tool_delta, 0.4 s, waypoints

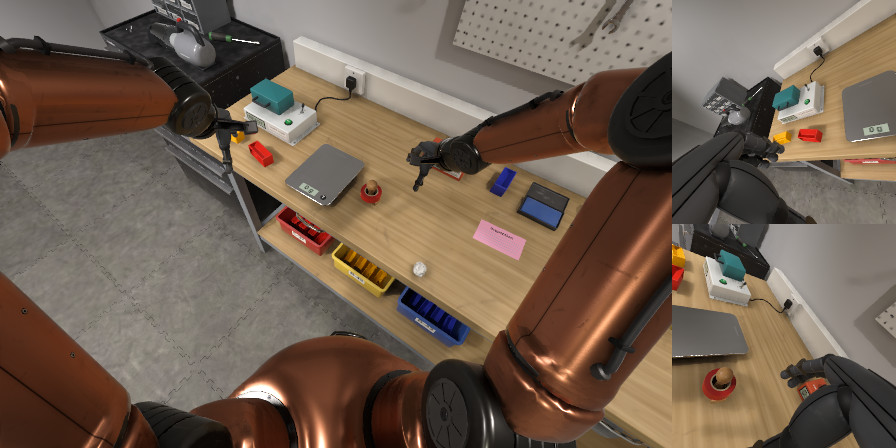R 185 534 496, -24 97 2, 2 -2 100, 76, tips 13 -5 104, 20 84 105, 5 84 105, -9 34 55. L -208 420 450, 0 100 0, 13 0 -99, 81, tips 13 10 103, 18 -89 104, 3 -89 105, -11 -90 102. Camera 731, 0 84 55, 100 0 0

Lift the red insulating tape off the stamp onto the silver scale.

R516559596494532520501t500499500i500500500m500500500r500500500 L500500500
